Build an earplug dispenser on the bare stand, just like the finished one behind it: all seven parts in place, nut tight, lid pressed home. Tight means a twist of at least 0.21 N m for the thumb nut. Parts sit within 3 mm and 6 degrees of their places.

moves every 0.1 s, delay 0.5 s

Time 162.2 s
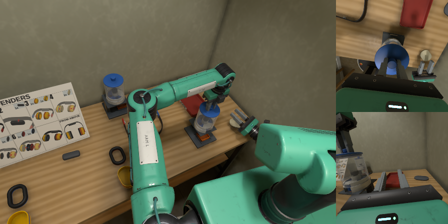C551 R615714428433482572573500568033e666736297 L575693412500600500589500545024e495640364

L499498499
hold
L499497498
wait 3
L499500499
L499502499
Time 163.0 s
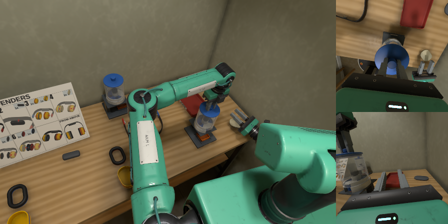C551 R615714428433482572573500568033e666736297 L575693412500600500589500545024e495640364

L500503499
L500504498
L500505499
L500507499
hold
hold
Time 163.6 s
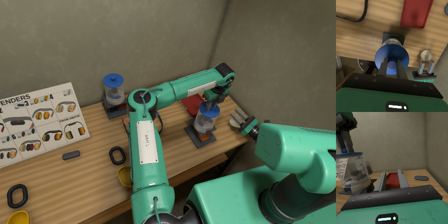C551 R614714427433482572573500568033e666736297 L574693412500600500589500545024e495640364

L500506499
L500505499
L500503499
L500502499
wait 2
L499502498500500500531
hold
